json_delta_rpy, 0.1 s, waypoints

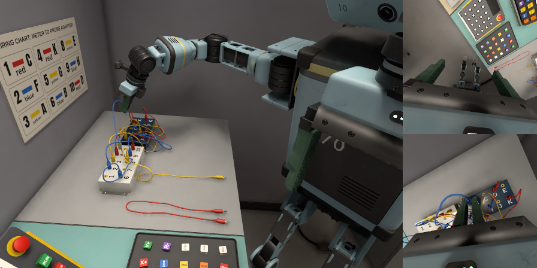R 375 -674 168, 23 -33 -92, -81 -58 0, 11. L 486 115 417, 0 -1 -100, 0 -100 1, 110. Base. Camera 696 134 587, -56 -63 -53, -77 63 7

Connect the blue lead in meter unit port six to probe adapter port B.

{"right": {"position": {"x": 3.3, "y": -15.8, "z": -54.6}, "rotation": {"roll": -7.2, "pitch": -5.1, "yaw": -1.5}, "grip": 0.00}, "left": {"position": {"x": 0.3, "y": -0.4, "z": 0.3}}, "base": {"forward": -0.1, "left": 0.1, "turn_left": 0.0}}
